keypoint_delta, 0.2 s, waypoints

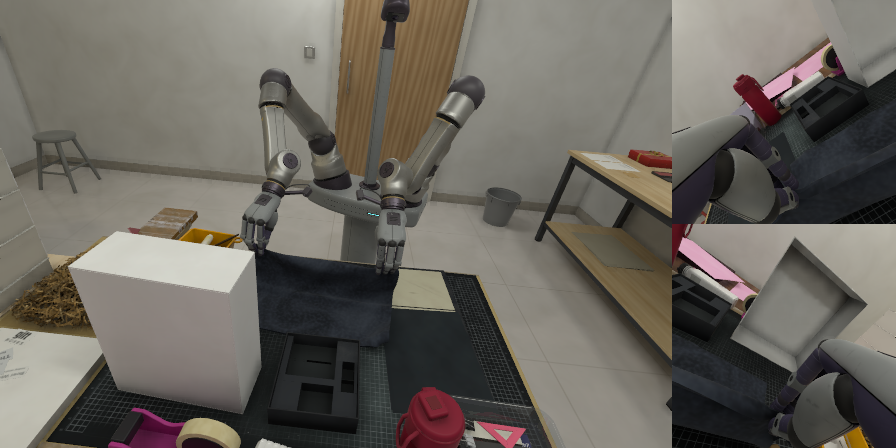R -165 534 755, -9 97 -24, -36 -25 -90, 0, tips 15 40 137, 23 56 138, 6 57 139, -12 53 134. L 154 528 695, -2 99 -17, 5 17 98, 0, tips 16 -42 137, 23 -57 139, 5 -55 137, -12 -53 134. Camera 654, 4 50 86, 100 -7 0

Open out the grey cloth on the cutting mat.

R507566545504501511508505519t506539481i498476489m500486492r499501500 L510566541502500522502504521t505464482i498524488m500510495r499500500
